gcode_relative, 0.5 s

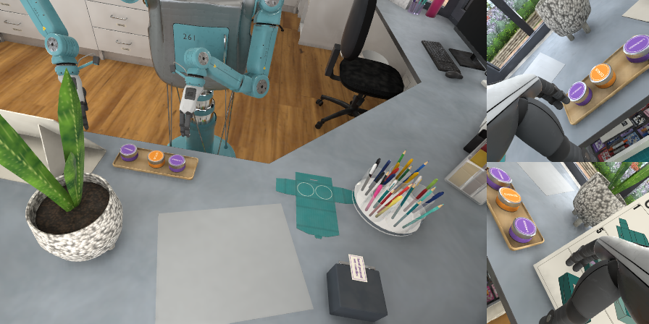R 376 -389 113, 0 0 -100, 98 20 0, 85, tips 15 -3 124, 21 97 126, 4 98 125. L 397 -44 112, -2 1 -100, -98 17 2, 85, tips 15 3 124, 21 -97 126, 4 -98 125. Base. Camera 1165 -6 773, -66 16 -74, 10 99 12

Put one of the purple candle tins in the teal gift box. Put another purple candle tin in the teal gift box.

T1 G91 G1 X49.1 Y83.8 Z-10.9 A0.0 B0.5 C15.8 S83.6
T1 M100 (thumb) 0.0 -1.0 -0.9
T1 M100 (index) -0.1 0.5 -1.2
T1 M100 (middle) 0.0 -1.6 0.0
T2 G91 G1 X65.1 Y-23.6 Z-11.4 A-0.1 B-0.1 C-13.5 S83.6
T2 M100 (thumb) 0.0 1.0 -0.9
T2 M100 (index) 0.0 -0.5 -1.2
T2 M100 (middle) 0.0 1.6 0.0
